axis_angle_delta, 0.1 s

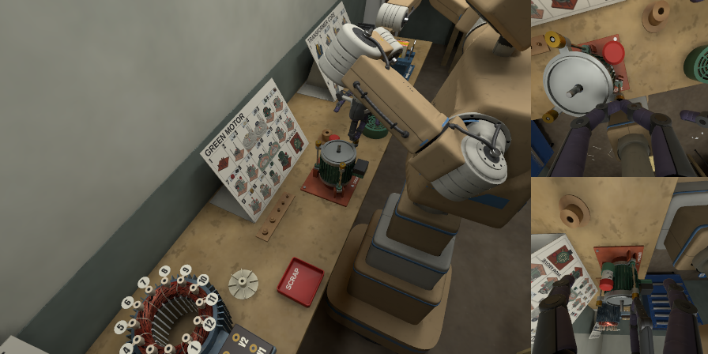R 312 -117 181, 5 54 -84, -100 9 0, 126, tips 0 -75 146, 0 74 147. L 279 -11 181, 0 -1 -100, -20 -98 1, 0, tips 0 7 146, 0 -5 144. Base. Camera 124 745 862, 38 -54 -76, -87 -48 -9

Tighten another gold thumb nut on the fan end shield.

right position: 0.0 0.0 0.0; gripper: 12.6; thumb: 0.0 0.0 0.0; index: 0.0 -0.1 0.0
left position: -0.1 0.2 -1.1; rotation: 0.04 -0.01 -1.00 20.0; thumb: 0.0 -0.4 -0.1; index: 0.0 0.3 0.1
base: 0.0 0.0 0.0
